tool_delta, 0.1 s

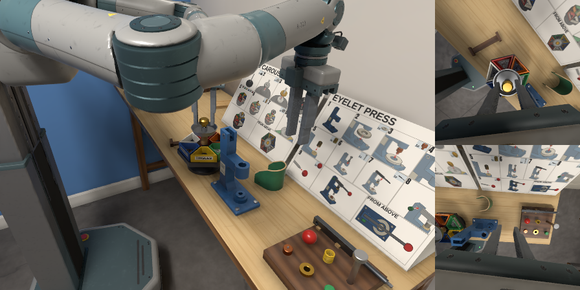R 186 316 574, 0 100 0, 41 0 -91, 34. L -39 401 816, 0 100 1, 100 0 -9, 41. Base. Camera 574, 0 52 86, 100 -1 0

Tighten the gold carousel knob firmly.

R500500500500500500500 L500500500500500497500 B500500500
